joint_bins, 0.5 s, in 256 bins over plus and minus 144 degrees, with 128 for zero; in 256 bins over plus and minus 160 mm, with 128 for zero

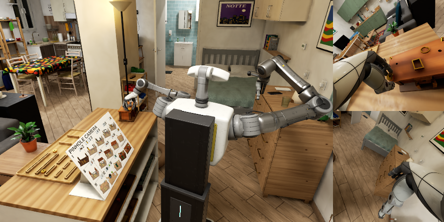R joints 76 71 -30 111 -102 102 -129, 546 -239 327, 0 0 -100, 100 0 0, 104, tips 9 -10 133, 25 112 135, 7 113 135, -11 113 131. L joints 77 13 95 98 -99 -73 37, 356 667 121, 1 -1 -100, 66 -75 1, 27, tips 15 -30 134, 26 -72 136, 6 -73 135, -11 -45 65. Torso joints 697. Base. Camera -877 -261 808, 81 40 -42, 44 -90 0

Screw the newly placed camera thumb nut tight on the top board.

128 128 128 128 128 128 128 255 128 128 128 128 128 128 128 128 128 128 128 128 126 136 129 113 119 108 164 66 128 128 128 128 128 128 128 128 128 128 130 131 128 128 128 128
